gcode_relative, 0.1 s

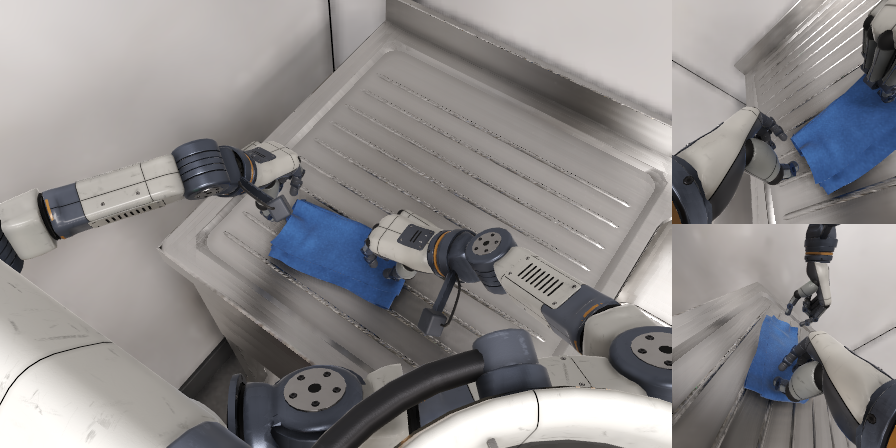R 350 -284 20, 18 18 -97, 66 70 25, 3, tips 15 34 124, 16 59 125, 6 44 75, -10 40 66, -21 39 59. L 472 -154 42, 0 0 -100, -74 67 0, 23, tips 15 -20 125, 15 -72 125, 6 -43 73, -10 -40 65, -22 -39 58. Camera -58 -207 846, 51 -2 -86, -13 -99 -5

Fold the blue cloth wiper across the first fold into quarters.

T1 G91 G1 X0.0 Y0.0 Z0.0 A0.0 B0.0 C0.0 S6.1
T1 M100 (thumb) 0.6 -0.8 1.4
T2 G91 G1 X6.0 Y8.5 Z8.2 A0.0 B0.0 C0.0 S42.6
T2 M100 (thumb) 0.0 1.9 0.0
T2 M100 (index) 0.9 -1.2 0.0
